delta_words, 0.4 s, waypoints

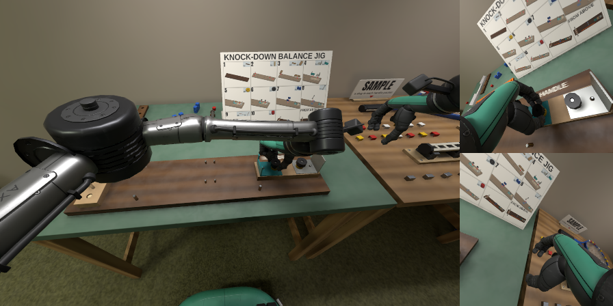R 431 290 367, 0 100 0, 12 0 99, 46, tips 15 16 124, 24 78 126, 7 77 125, -10 40 66, -21 39 59. L 140 365 318, 0 100 0, 33 0 -95, 22, tips 15 -27 124, 24 -64 125, 6 -65 125, -10 -40 64, -21 -39 58. Base. Head -5 38. Camera 435, 1 72 70, 100 -1 0

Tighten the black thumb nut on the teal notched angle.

R away 1 cw 1 open 1t500500500i500500500m500499500r500500500l500500500 L up 1 cw 21 close 15t501484495i499508498m500509497r500500495l501499497 B500500500
